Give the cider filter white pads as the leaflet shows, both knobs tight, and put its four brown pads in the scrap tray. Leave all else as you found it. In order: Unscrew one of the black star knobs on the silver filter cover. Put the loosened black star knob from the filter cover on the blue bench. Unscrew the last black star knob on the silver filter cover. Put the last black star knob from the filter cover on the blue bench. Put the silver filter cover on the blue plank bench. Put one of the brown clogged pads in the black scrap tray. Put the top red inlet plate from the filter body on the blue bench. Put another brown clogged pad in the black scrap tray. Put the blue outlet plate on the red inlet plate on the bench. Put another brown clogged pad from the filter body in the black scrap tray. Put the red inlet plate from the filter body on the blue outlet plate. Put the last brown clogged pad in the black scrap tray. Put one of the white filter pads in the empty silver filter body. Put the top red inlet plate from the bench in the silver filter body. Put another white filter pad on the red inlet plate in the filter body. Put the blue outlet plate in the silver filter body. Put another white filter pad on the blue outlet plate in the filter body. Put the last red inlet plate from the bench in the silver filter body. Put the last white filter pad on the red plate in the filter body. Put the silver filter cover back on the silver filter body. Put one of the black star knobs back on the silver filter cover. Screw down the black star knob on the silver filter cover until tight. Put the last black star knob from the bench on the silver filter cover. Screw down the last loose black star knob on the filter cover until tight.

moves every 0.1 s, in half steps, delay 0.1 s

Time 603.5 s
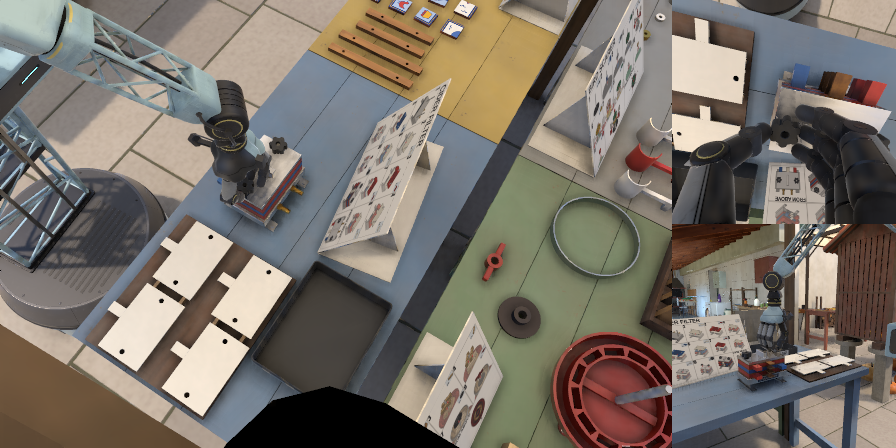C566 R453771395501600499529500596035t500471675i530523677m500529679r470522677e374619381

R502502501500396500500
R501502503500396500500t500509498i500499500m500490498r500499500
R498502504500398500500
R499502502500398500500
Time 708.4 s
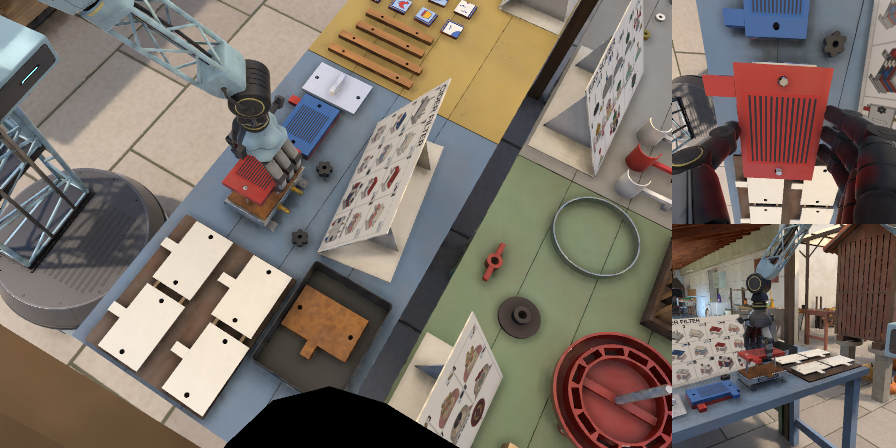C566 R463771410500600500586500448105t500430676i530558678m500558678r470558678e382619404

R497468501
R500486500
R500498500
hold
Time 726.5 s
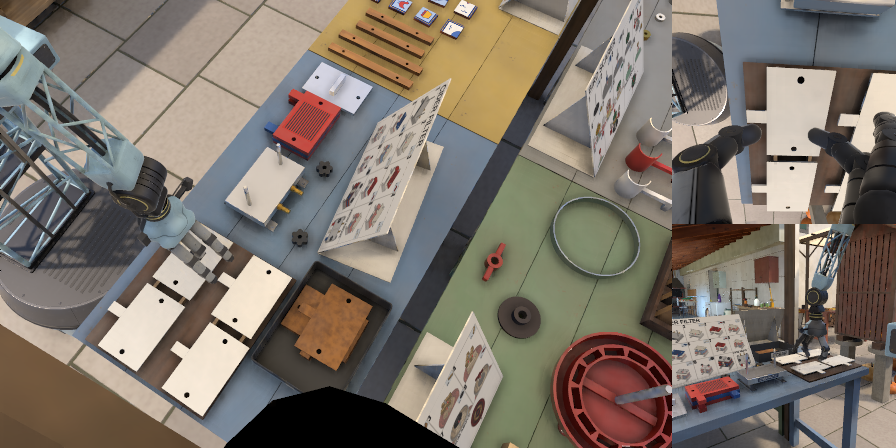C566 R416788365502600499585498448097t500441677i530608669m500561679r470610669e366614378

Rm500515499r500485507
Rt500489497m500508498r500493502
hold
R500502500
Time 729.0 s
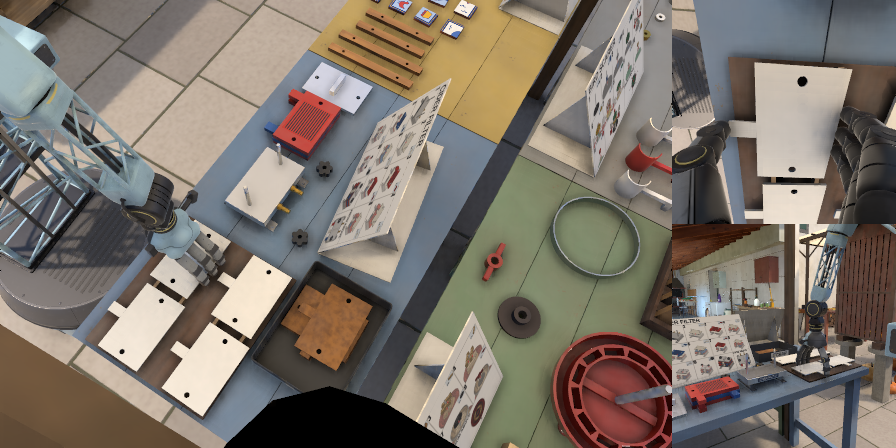C566 R416801365502600499585498448142t500416677i530582679m500581679r470581678e375623375

R500474500
R500450500i500496501
R500436500
R500438500
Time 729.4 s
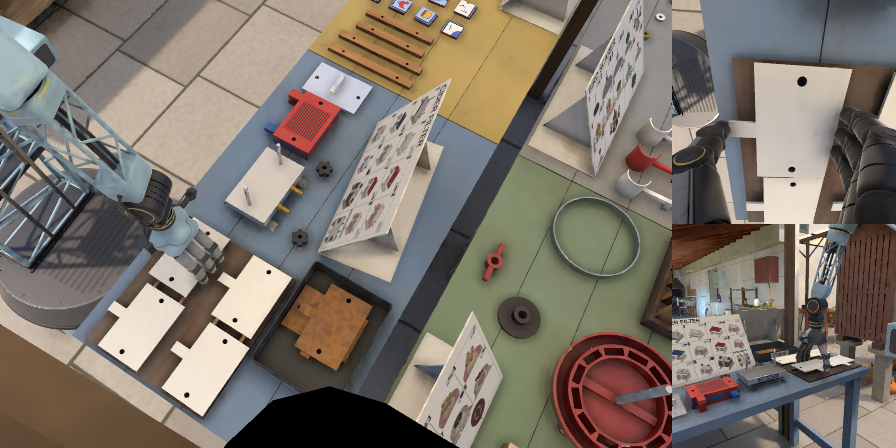C566 R416794364502600499585498448142t500416676i530581678m500581678r470580678e369617377

R500452500
R500474500
hold
hold
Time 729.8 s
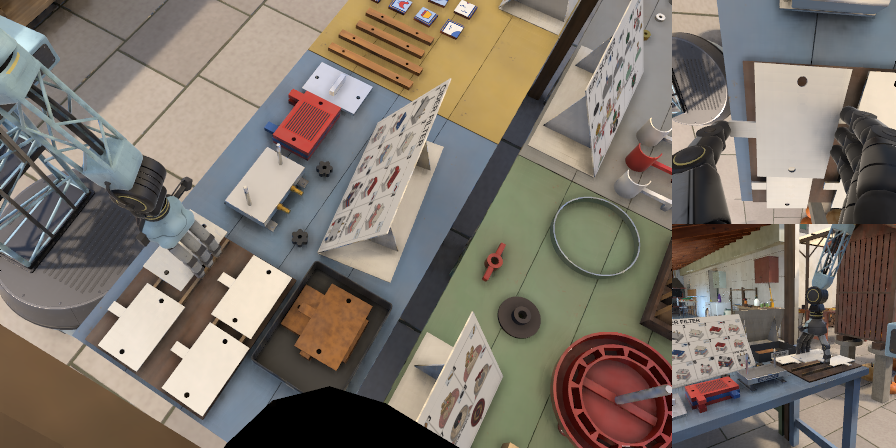C566 R416786365502600499585498448142t500416676i530581678m500581678r470580678e365613378

hold
hold
R514474517
R532448536e481474527
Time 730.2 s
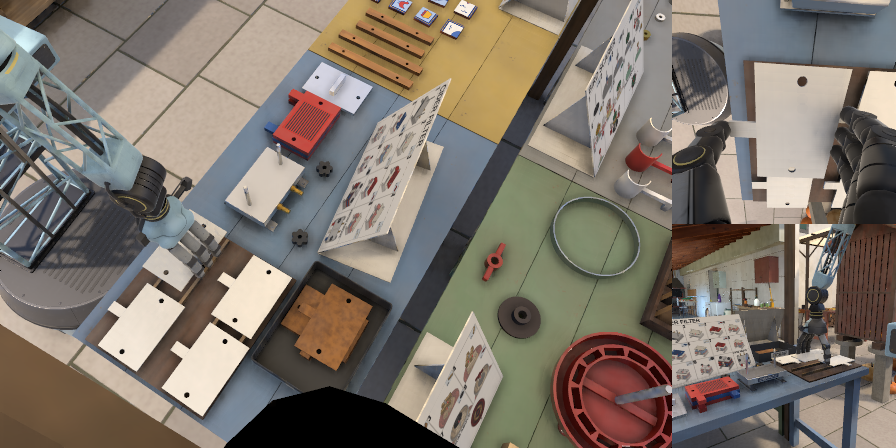C566 R416786364502600499585498448142t500416676i530581678m500581678r470580678e365613378

R553422559
R564418573
R576424585499498502500
R582440596
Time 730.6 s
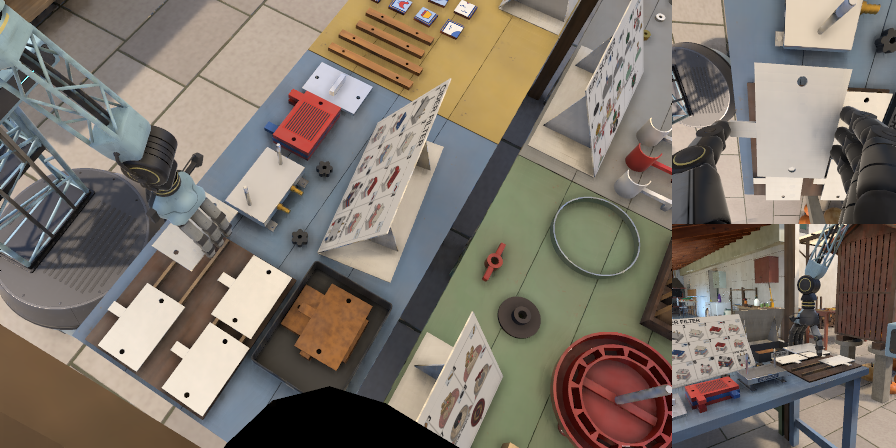C566 R425773374502600499585498448142t500416676i530581678m500581678r470580678e361607386

R585462599
R588478601
R588490601502498501500
R585498599
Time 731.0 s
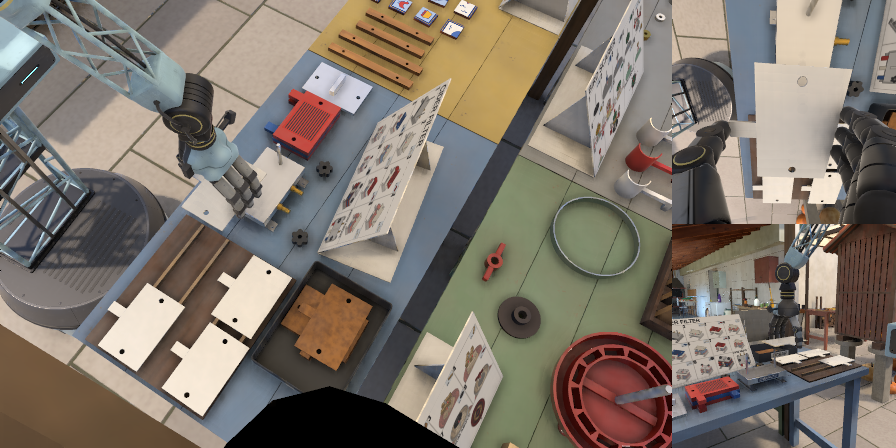C566 R442763394501600498586498449142t500416676i530581678m500581678r470580678e366606397

R570512579e547532528
R550526560
R527536532
R513536515
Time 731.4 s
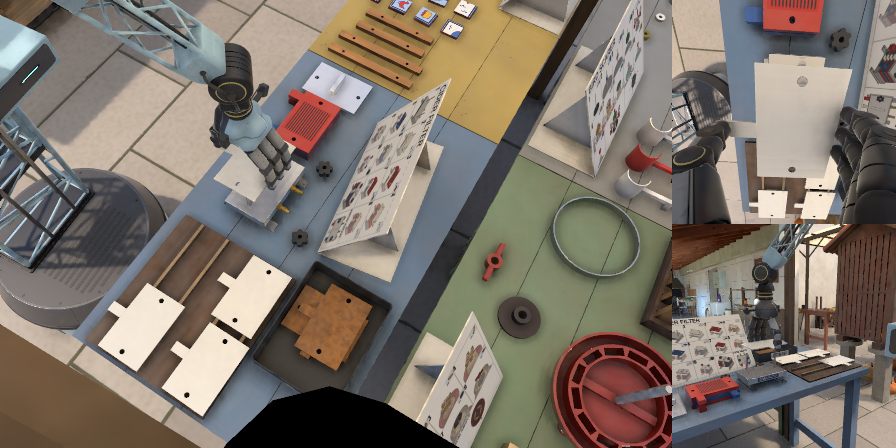C566 R457766412500600499586499449142t500416676i530581678m500581678r470580678e378614405

R503524503
R501510498
hold
hold
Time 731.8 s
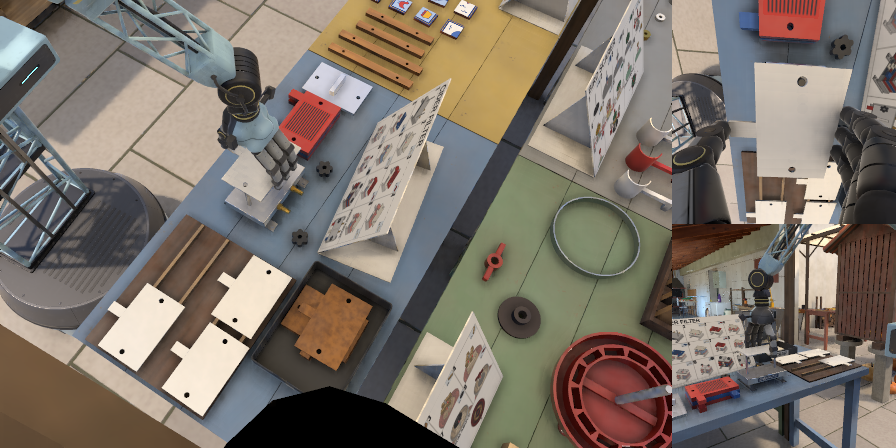C566 R458771413501600499586499449142t500416676i530581678m500581678r470580678e380616405

hold
R499502497
R499504497
R499506497
R500506500
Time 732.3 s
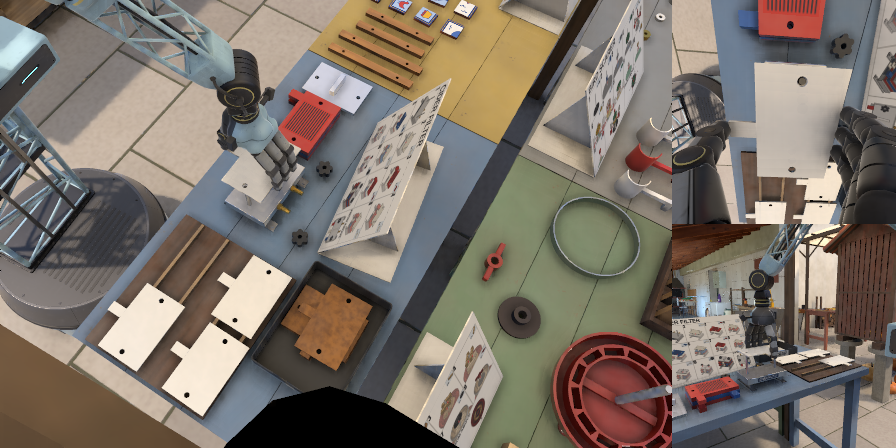C566 R458771412501600499586499449142t500416676i530581678m500581678r470580678e380617405

R500508500
R500508500
hold
hold
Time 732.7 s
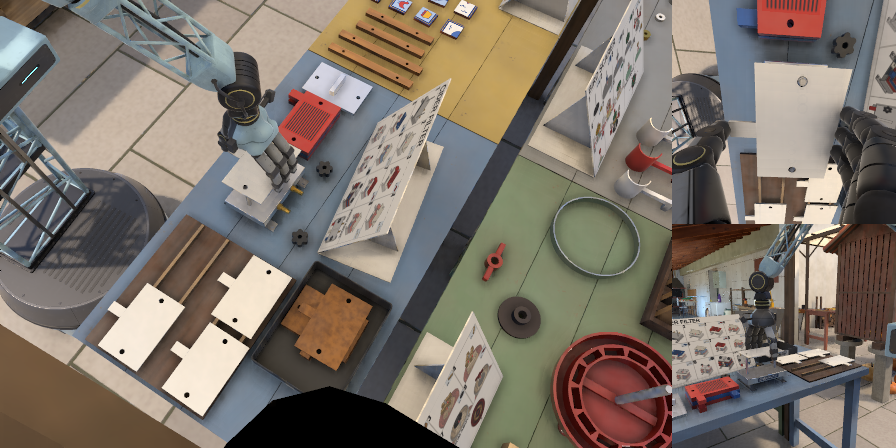C566 R458773412501600499586499449142t500416676i530581678m500581678r470580678e381617405

hold
R500522500
R500544500
R500558500
R500556500
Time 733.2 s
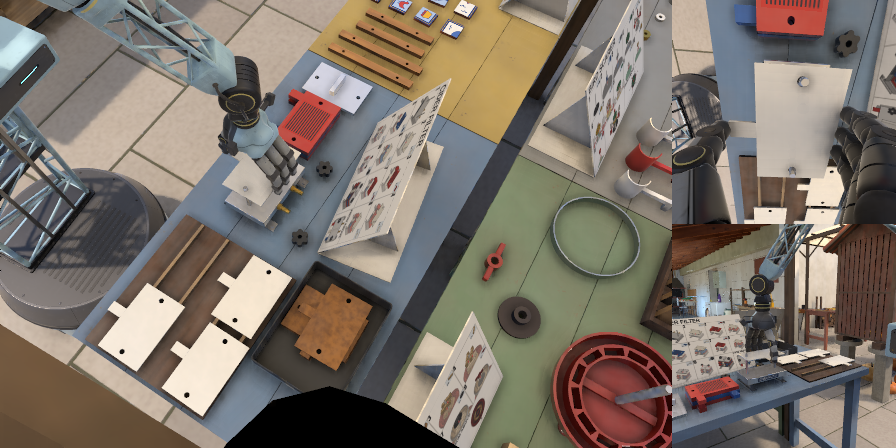C566 R458779412500600499586499449142t500416676i530581678m500581678r470580678e385621405

R497554501
R498554499
R500546500
R500534500
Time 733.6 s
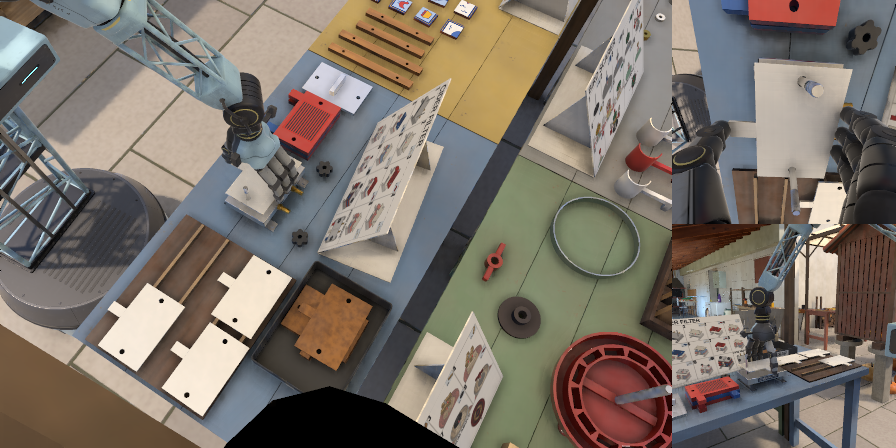C566 R458790412500600499586499449142t500416676i530581678m500581678r470580678e390628405

R500518500
hold
hold
R497502501500500500500
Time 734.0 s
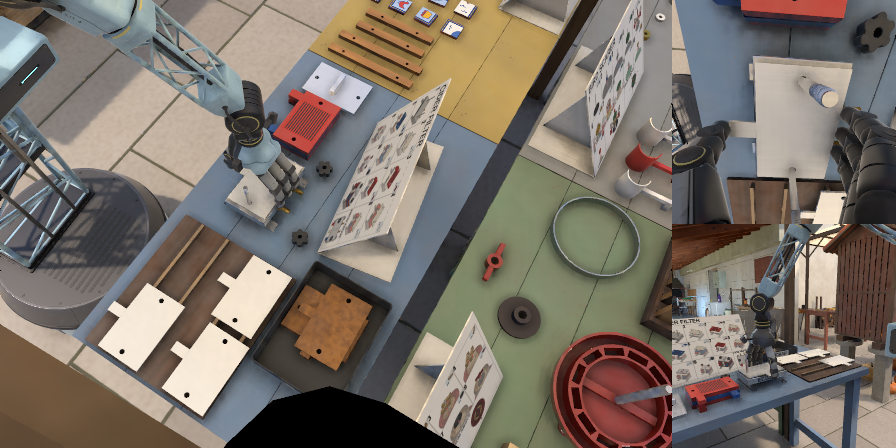C566 R458793412501600499586498449142t500416676i530582678m500581678r470581678e391629405

Rm500493502r500493502
hold
Rt500504502i500497501m500497501r500497501
Rt500499500i500499500m500499500r500499500
R500498500i500501500m500501500r500501500
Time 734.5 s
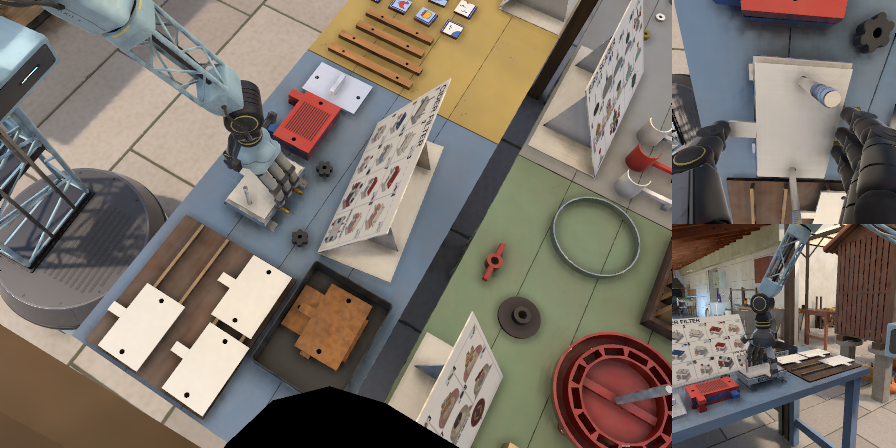C566 R458793412502600499586498449143t500415676i530582678m500581678r470581678e391629406

hold
R501486503t500499500i500501500m500501500r500501500
R502464505i500501500m500501500r500501500
R514452522t500496500i500505500m500505500r500505500
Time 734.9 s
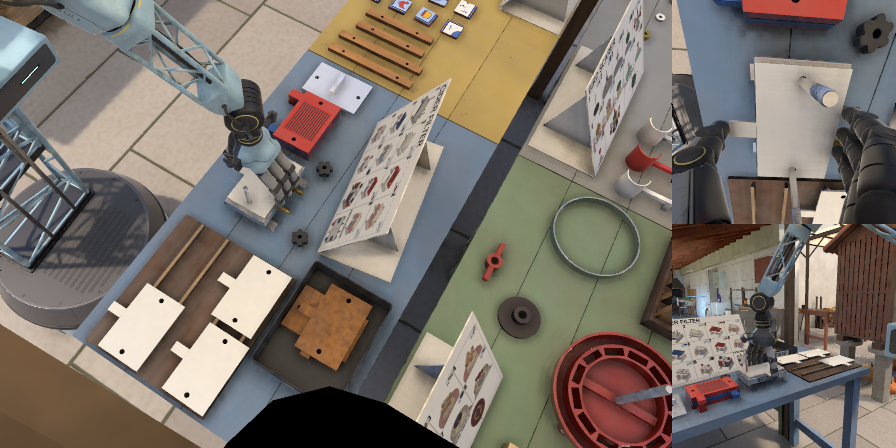C566 R459790413501600499586498449146t500414676i530583678m500583678r470583678e390627406

R529456548t500495500i500507500m500505501r500508500
R548474579501500503500t500494499m500505500e513508534
R562488600t500496500m500503500e528526545
R571496611t500498500
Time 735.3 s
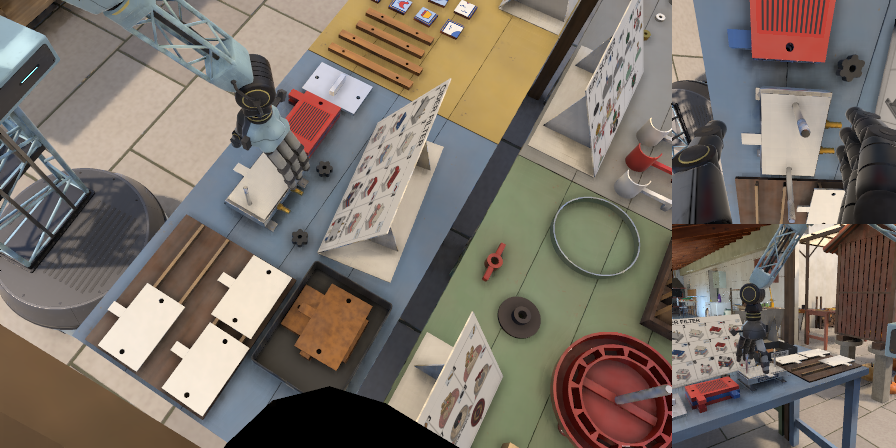C566 R467784427500600499586499449152t500408676i530591678m500589678r470591678e392628412

R573500616
R570502617502500501500
R569502610
R559500592
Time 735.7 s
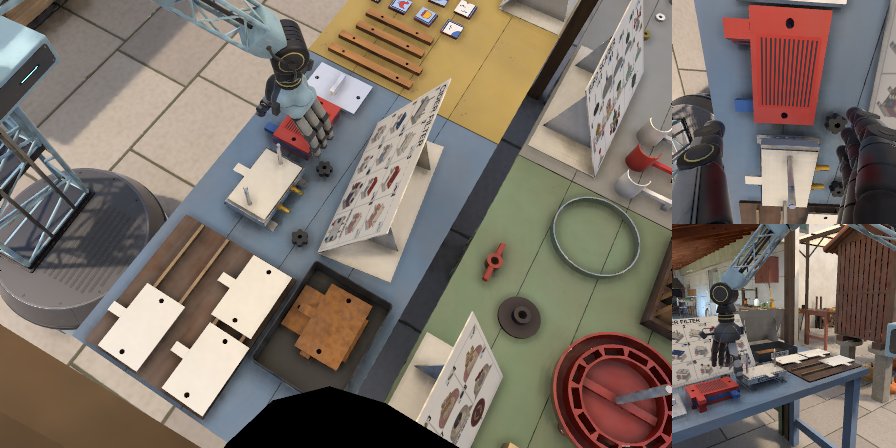C566 R482784450499600500586501449152t500407676i530591678m500590678r470591678e399637425

R541500569
R523500541501502498500
hold
hold
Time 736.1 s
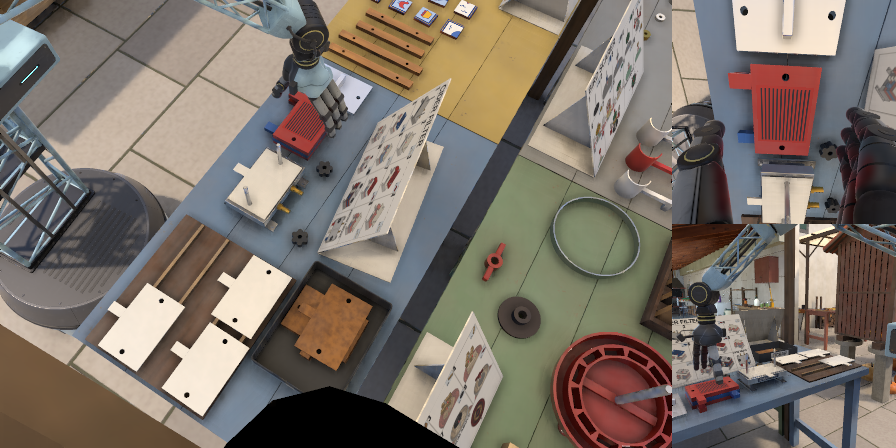C566 R488784460499600500586501448152t500407676i530591678m500590678r470591678e402642432

hold
hold
R502524501500498500500t500502500i500498500m500498500r500497500
R503548499t500506500i500494500m500494500r500494500
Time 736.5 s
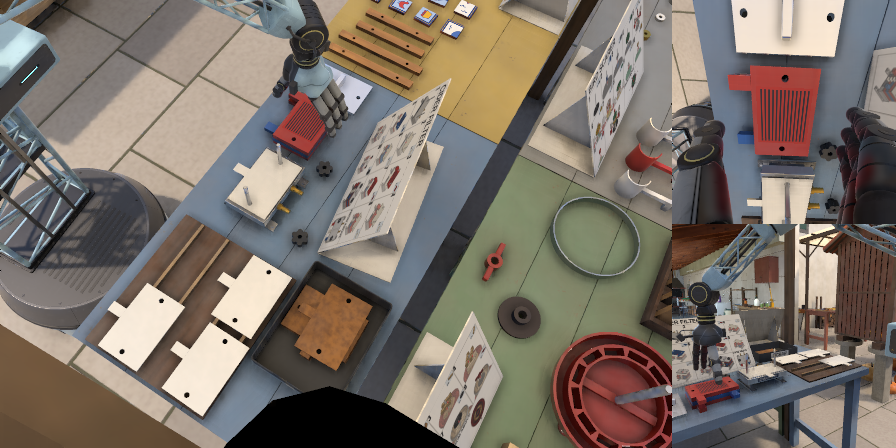C566 R488784460500600500586500448152t500407676i530591678m500590678r470591678e402642431

R501556498t500509500i500491500m500491500r500491500
R501544498t500510500i500490500m500490500r500490500
R498534499t500510500i500490500m500490500r500494500
R498530499t500508500i500496500m500495500r500495500
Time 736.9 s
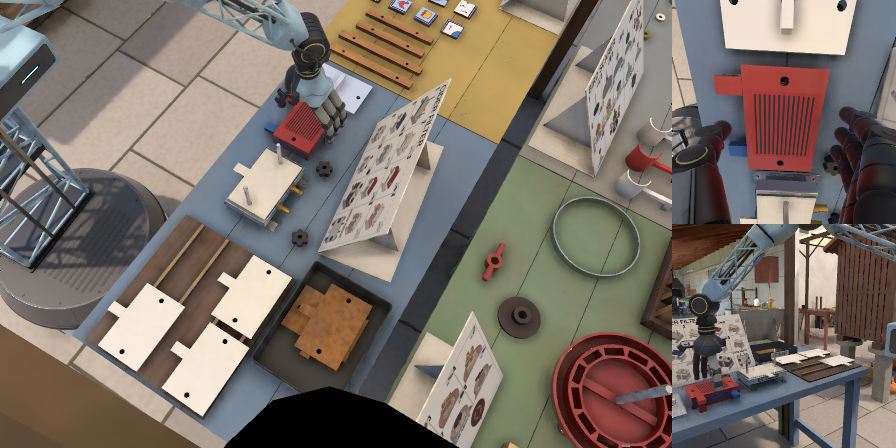C566 R488795460499600500586501449136t500419676i530578678m500578678r470578678e406649432

R501520498t500501500i500501500m500501500r500499500
Ri500499500m500499500r500497500
Rt500496499i500499500r500499500
Rt500501499i500497500r500498500
Rt500502500i500499500
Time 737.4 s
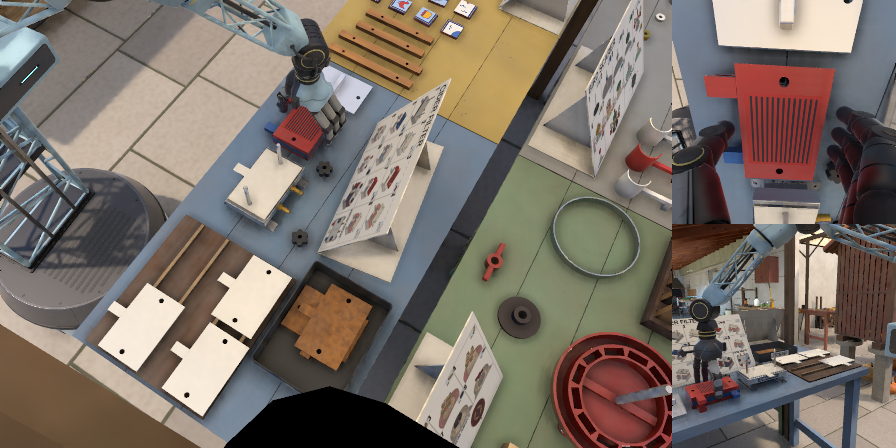C566 R488797459499600500586500449131t500421676i530575678m500575678r470575678e406651433

Rt500502500m500499500
R498498499t500504500i500497500m500496500r500496500
Rt500508500i500493500m500492500r500493500
R498500499t500510500i500490500m500490500r500490500
Rt500510500i500489500m500489500r500489500
Rt500508500i500489500m500489500r500488500
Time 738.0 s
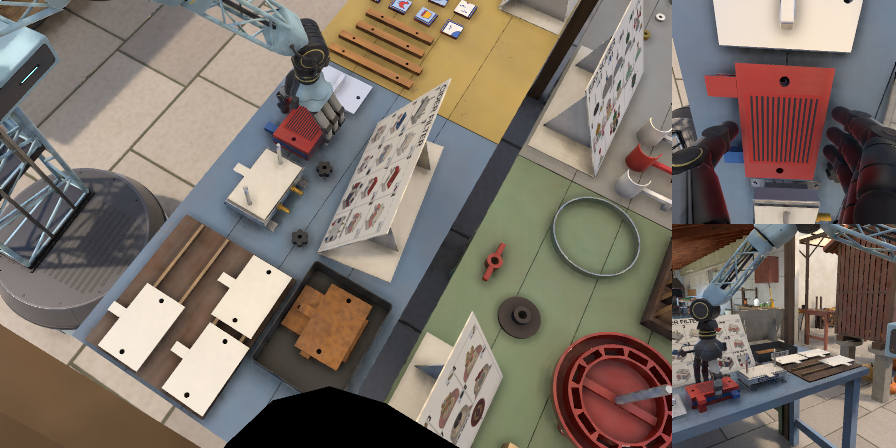C566 R488797459500600500586500449115t500428676i530568678m500567678r470567678e406651432

Rt500507500i500496500m500495500r500495500
Rt500494500i500495500m500501500r500501500
Rt500504501i500497500m500496500r500497500
Rt500513501i500493500m500491500r500491500
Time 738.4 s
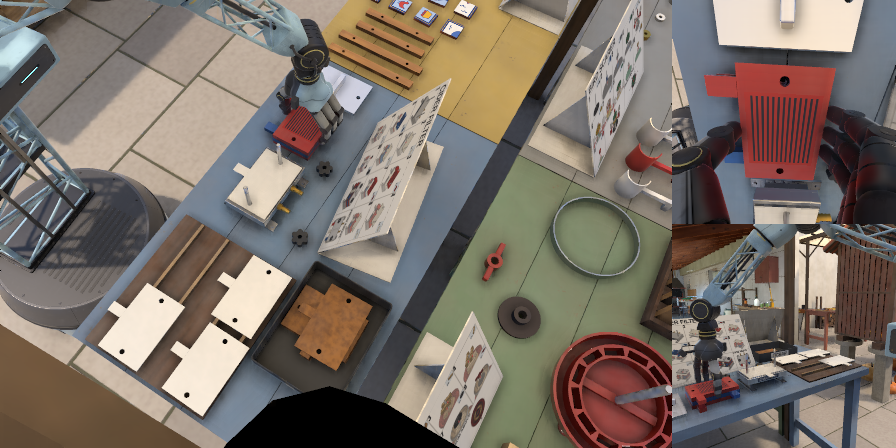C566 R488797459499600500586501449109t500430676i530561678m500562678r470562678e406651432

Rt500523501i500489500m500487500r500487500
Ri500489500
Rt500525500i500485500m500484500r500484500
Ri500485500
R500492500
R498480499e496490489
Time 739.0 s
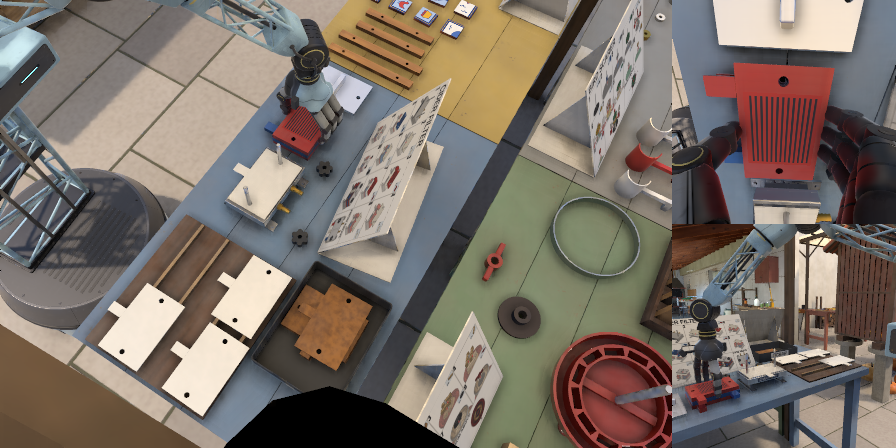C566 R488797459499600500586501449104t500431676i530559678m500559678r470559678e406650432

R500460500e488476488
R499440497
R500432500
R500442500
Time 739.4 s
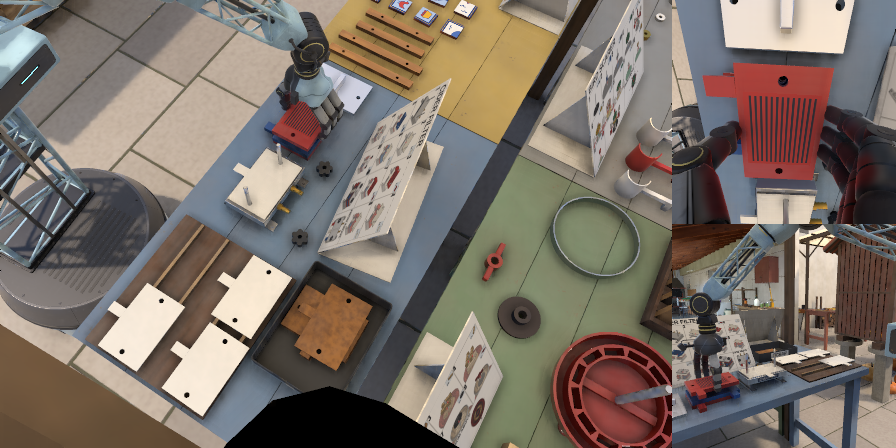C566 R488789459500600500586500449104t500431676i530559678m500559678r470559678e403644431

R500464500
R500484500t500525500i500487500m500487500r500487500
hold
R501498498
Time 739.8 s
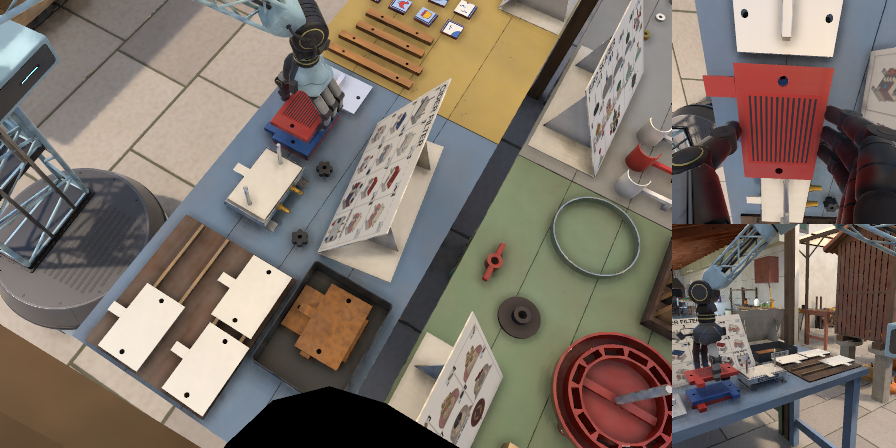C566 R488782459500600500586500449104t500431676i530559678m500559678r470559678e402641430

hold
hold
hold
R496468494
R491438485
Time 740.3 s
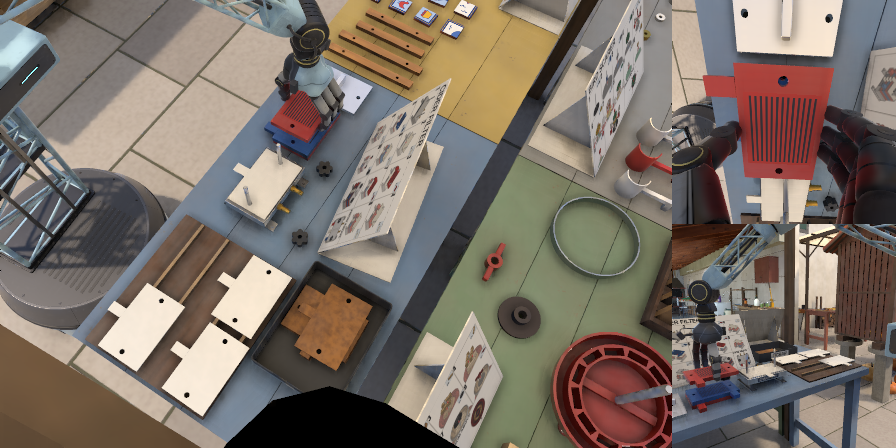C566 R488782459499600500586501449104t500431676i530559678m500559678r470559678e401641430

R482420468
R469428447
R461442421
R452452402
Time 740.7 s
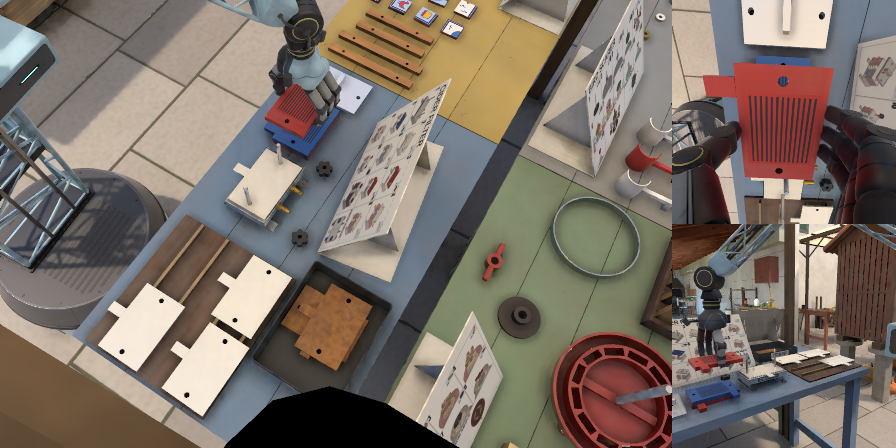C566 R484768451500600500586500449104t500431676i530559678m500559678r470559678e393628424

R444468390
R442480384
R442492386
R446498390499502502500e466474439
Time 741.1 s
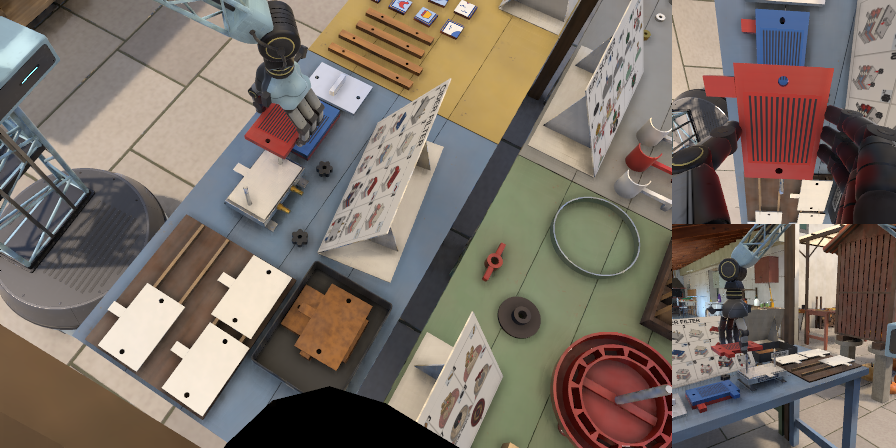C566 R474763432500600500586500449104t500431676i530559678m500559678r470559678e386620415

R454508407e477486448
R465518427
R478528457
R487532479
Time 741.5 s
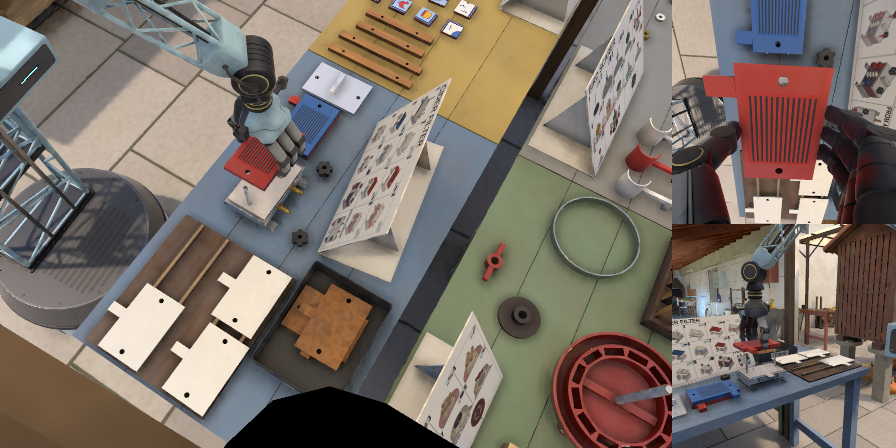C566 R464765412500600500586500448104t500431676i530559678m500559678r470559678e380617404

R496522494
hold
hold
hold
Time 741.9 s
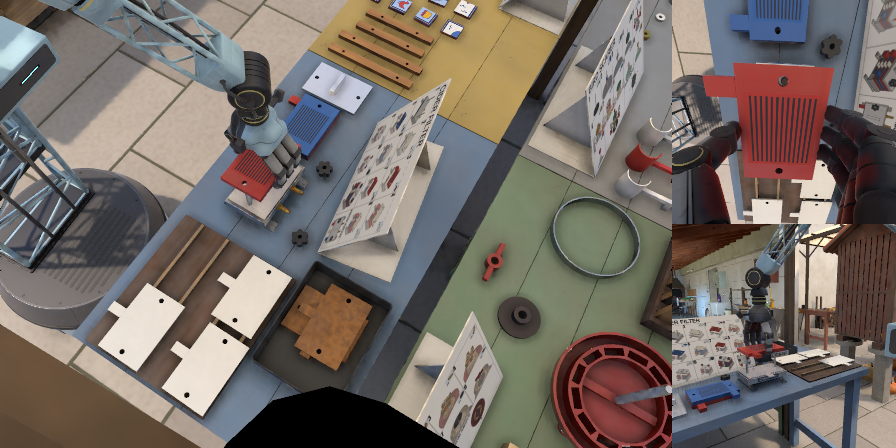C566 R463769410499600500586501448104t500431676i530559678m500559678r470559678e381618403

hold
R501500498
R500502496
R500506496
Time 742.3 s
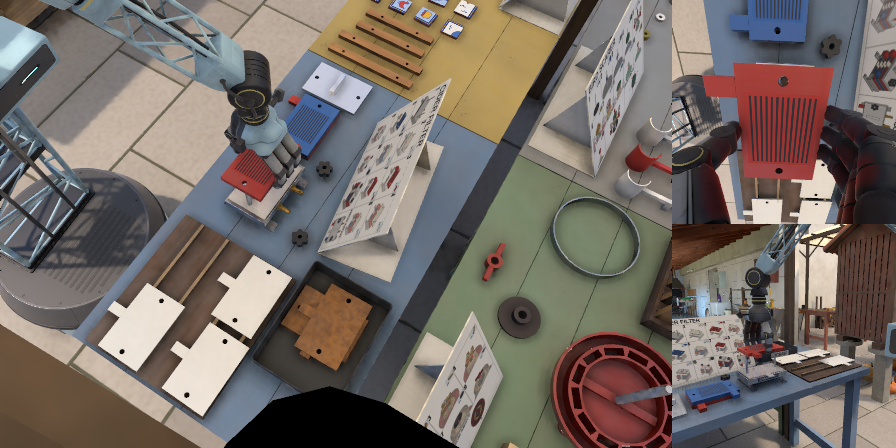C566 R463769410499600500586500448104t500431676i530559678m500559678r470559678e382618403

R499508497
R500510500
R500510500
R500506500
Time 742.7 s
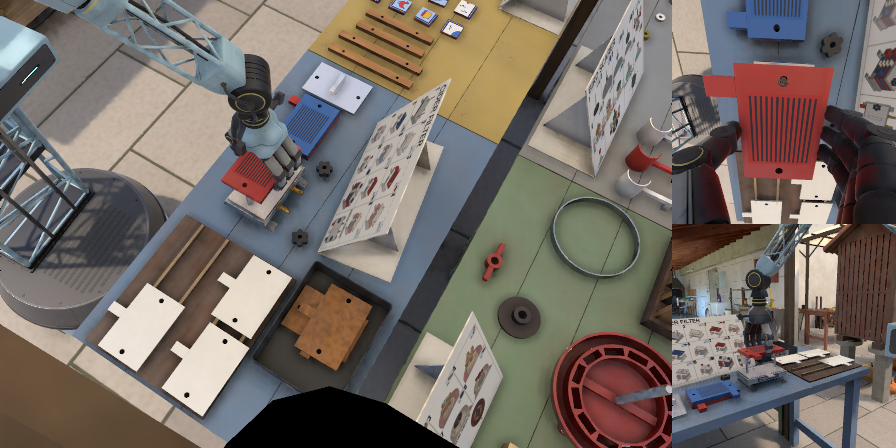C566 R463771410499600500586500448104t500431676i530559678m500559678r470559678e383619403

hold
hold
R498520499
R498542499
R500556500
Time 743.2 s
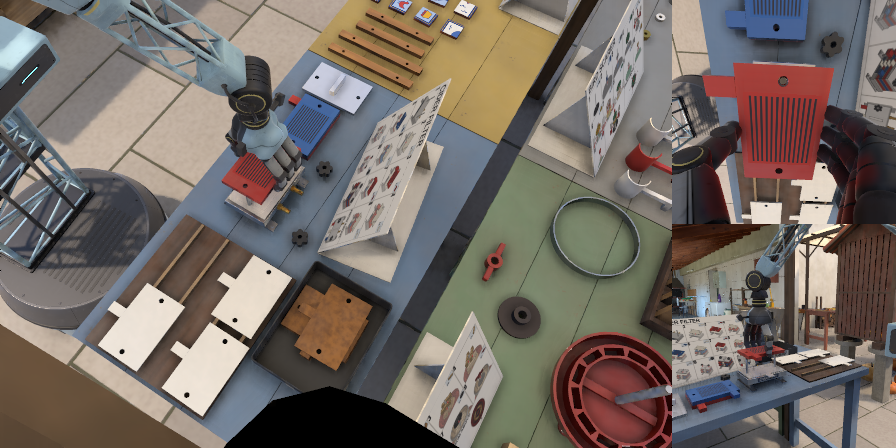C566 R463774410499600500586501448104t500431676i530559678m500559678r470559678e385622403

R502552501
R497552501
R497550501
R498542499
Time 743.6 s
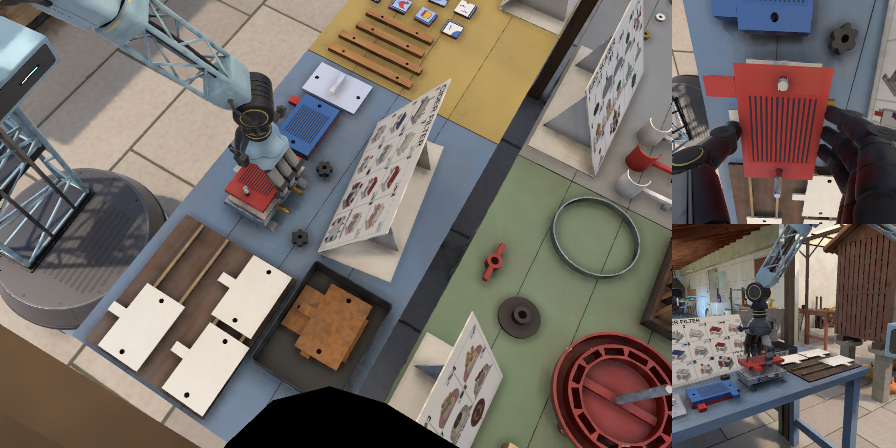C566 R463785410499600500586501448104t500431676i530559678m500559678r470559678e390628403

R500530500
R500516500
hold
hold
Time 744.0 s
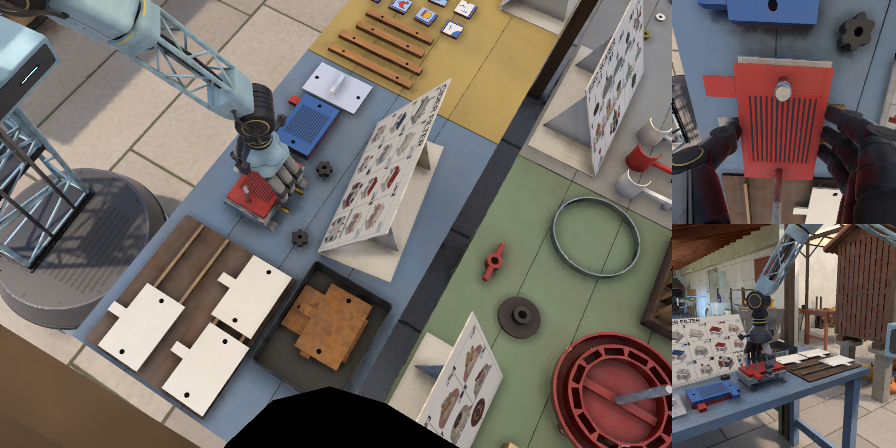C566 R463791410499600500586501448104t500431676i530559678m500559678r470559678e392631403

Rt500518501i500490500m500490500r500490500
R500498500t500506500i500497500m500497500r500497500
Rt500499500i500501500m500501500r500501500
R498492499
R496472498i500501500m500501500r500501500
R494452493t500500501i500501500m500501500r500501500
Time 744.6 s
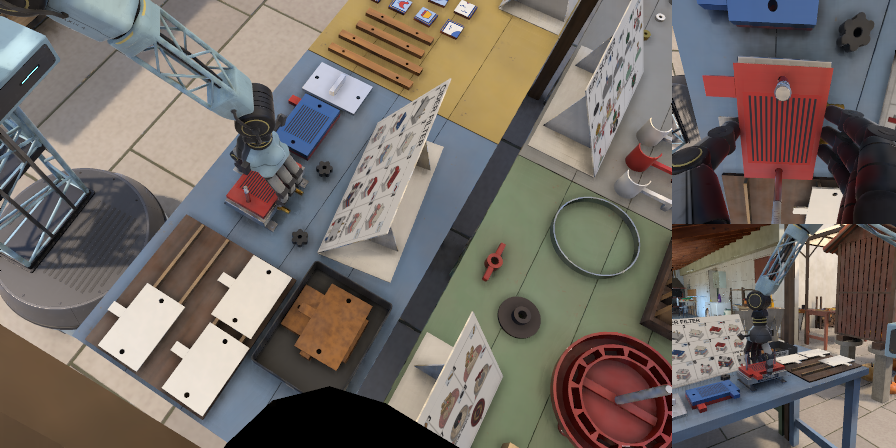C566 R463790410499600500586501448108t500429676i530560678m500560678r470560678e392630403

R481450474t500498500i500503500m500503500r500503500
R460464452t500496500i500508500m500508500r500508500
R439482422t500495499i500511500m500511500r500511500
R423494404t500492500i500512500m500512500r500512500
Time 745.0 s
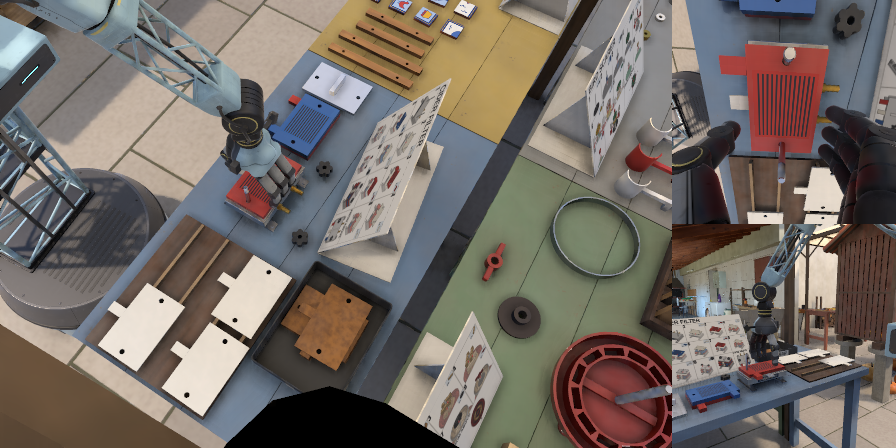C566 R456781401500600500586500448117t500427676i530567679m500567678r470567678e384622399

R412506393t500492500i500512500m500512500r500512500e454476431
R413508391500500500500t500490500i500511500m500511500r500512500
R411510390t500492501i500510500m500510500r500510500
R410508392t500488500i500511500m500511500r500511500
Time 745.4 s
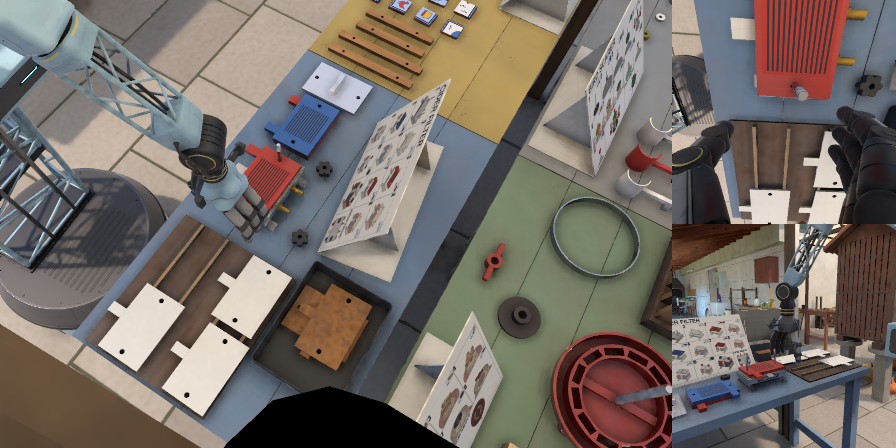C566 R441782382500600500586500449139t500418676i530580679m500580678r470580678e377618389

R410508392t500492500i500509500m500509500r500509500
R410510392498502499500
R411510390t500498500
R410510392
